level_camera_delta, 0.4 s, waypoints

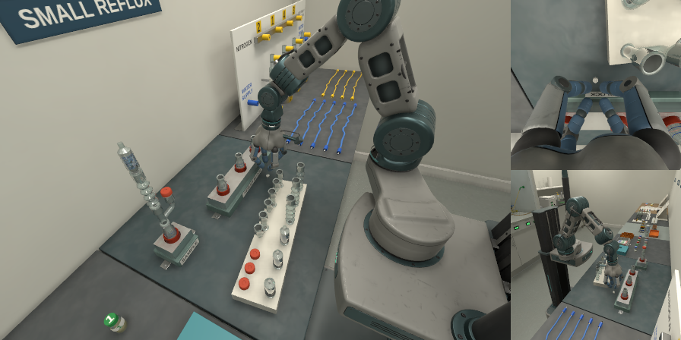R 6 531 642, -10 99 4, -94 -8 -33, 25, tips 0 -23 157, 22 0 157, 0 22 157, -22 0 158. Base. Camera 604, -5 66 75, 100 7 0

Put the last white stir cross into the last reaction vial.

R502526501501500501499t500500500i500500500m500500500r500500500 B500500500
